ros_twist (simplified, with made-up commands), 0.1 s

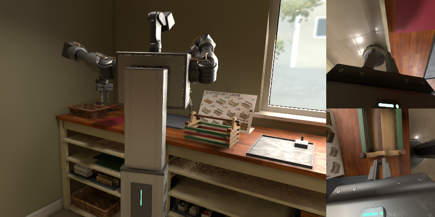R 450 -152 220, -10 -39 -91, -97 24 0, 11. L 438 456 212, 0 0 -100, 71 -71 0, 29. Base. Camera -1238 -305 515, 96 19 -19, 20 -98 3

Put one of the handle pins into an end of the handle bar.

right_twist: {linear: {x: 0.006, y: -0.005, z: -0.028}, angular: {x: 0.00, y: 0.00, z: 0.00}}
right_gripper: {position: 0.000}
left_twist: {linear: {x: 0.000, y: 0.000, z: 0.000}, angular: {x: 0.00, y: 0.00, z: 0.00}}
left_gripper: {position: 0.029}
cmd_vel: {linear: {x: 0.000, y: 0.000}, angular: {z: 0.00}}
